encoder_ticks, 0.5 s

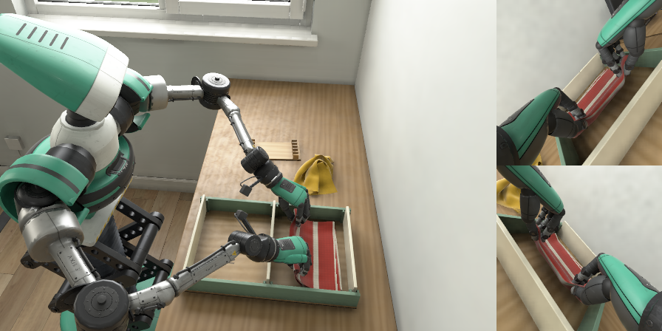R joints 85 46 -88 98 50 -38 39, 617 -86 65, 21 12 -97, 84 48 24, 0, tips 16 37 125, 22 51 126, 6 52 127, -13 47 121, -28 49 109. L joints 85 42 -89 102 34 -51 62, 607 62 65, 23 -7 -97, -92 30 -24, 0, tips 16 -38 125, 22 -52 126, 9 -52 126, -13 -47 121, -28 -49 110. Torso joints 213. Base. Camera 604 -747 975, -13 74 -66, 98 18 0
3017,2574,1045,3165,2611,1615,2491,0,16,37,125,22,51,126,6,52,127,-13,47,121,-28,49,109,3018,2521,1031,3212,2436,1467,2750,0,16,-38,125,22,-52,126,9,-52,126,-13,-47,121,-28,-49,110,213,0,0,2048

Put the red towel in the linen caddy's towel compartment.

3003,2575,1043,3166,2599,1619,2497,0,21,79,102,18,26,113,5,37,118,-13,48,121,-28,49,109,3005,2525,1029,3217,2426,1469,2757,0,21,-82,100,18,-26,113,5,-38,119,-13,-47,121,-28,-50,110,213,0,0,2048
